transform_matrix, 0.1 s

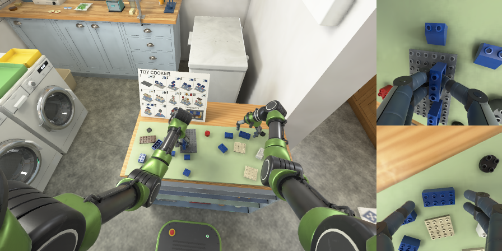R 665 -284 61, 0 0 -100, -32 -95 0, 82, tips 0 -50 145, 12 49 146, -12 49 147. L 557 73 42, -3 -30 -95, -10 95 -30, 0, tips 0 3 142, 12 -4 145, -12 -4 146. Base. Camera 107 5 902, 56 5 -83, 9 -100 0
right matrix: 0.948 -0.319 0.002 0.665 -0.319 -0.948 -0.001 -0.284 0.002 0.001 -1.000 0.061; gripper: 0.082; thumb: 0.000 -0.050 0.145; index: 0.012 0.049 0.146; middle: -0.012 0.049 0.147
left matrix: -0.994 -0.102 -0.026 0.557 -0.089 0.949 -0.304 0.073 0.055 -0.300 -0.952 0.042; gripper: 0.000; thumb: 0.000 0.003 0.142; index: 0.012 -0.004 0.145; middle: -0.012 -0.004 0.146
base: 0.000 0.000 0.000

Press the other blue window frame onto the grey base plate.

right matrix: 0.948 -0.319 0.002 0.665 -0.319 -0.948 -0.001 -0.284 0.002 0.000 -1.000 0.061
left matrix: -0.993 -0.119 -0.009 0.556 -0.112 0.955 -0.273 0.073 0.041 -0.270 -0.962 0.040; thumb: 0.000 -0.002 0.139; index: 0.012 0.002 0.142; middle: -0.012 0.003 0.143
